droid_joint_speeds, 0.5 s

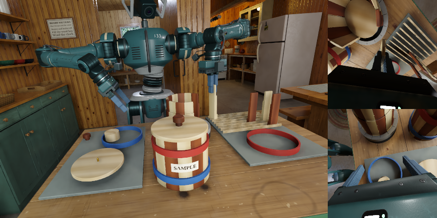R joints 86 53 -95 107 -72 57 136, 441 -118 171, -1 55 -84, 100 1 0, 110. L joints 102 52 -104 104 96 -84 -106, 459 246 199, 1 0 -100, -41 91 0, 8. Torso joints 483. Base. Camera 1155 -17 372, -95 7 -32, 10 99 -8

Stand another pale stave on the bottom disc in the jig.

[0.02, 0.00, 0.01, 0.01, 0.01, 0.02, 0.01, 0.00, 0.04, -0.10, -0.03, 0.18, 0.03, 0.04, -0.06, 1.00, -0.011, 0.000, 0.000, 0.000]
